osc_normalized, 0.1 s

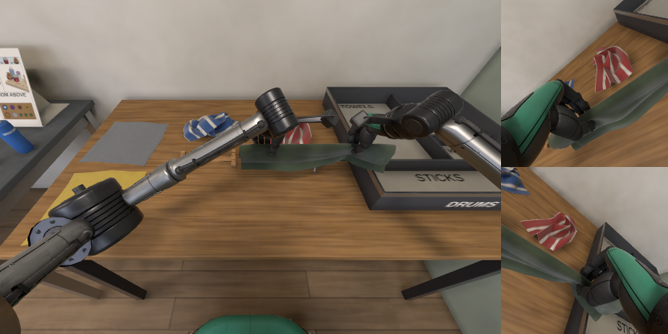R 529 -284 162, 9 0 -100, 100 0 9, 3, tips 16 36 123, 21 54 125, 4 55 124, -12 57 121, -27 55 109. L 530 -59 163, 9 0 -100, -100 0 -9, 10, tips 16 -28 125, 21 -53 126, 4 -54 126, -12 -52 121, -28 -50 110. Base. Head 0 43. Camera 120 0 535, 67 0 -74, 0 -100 0

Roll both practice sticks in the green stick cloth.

[0.000, 0.000, 0.000, 0.000, 0.000, 0.000, 1.00, 0.000, 0.000, 0.000, 0.000, 0.000, 0.000, 0.000, 0.000, 0.000, 0.000, 0.000, 0.000, 0.000, 0.000, 0.000, 0.000, 0.000, 0.000, 0.000, 0.000, 0.000, 1.00, 0.000, 0.000, 0.000, 0.000, 0.000, 0.000, 0.000, 0.000, 0.000, 0.000, 0.000, 0.000, 0.000, 0.000, 0.000, 0.000, -0.014, 0.000, 0.000, 0.000]
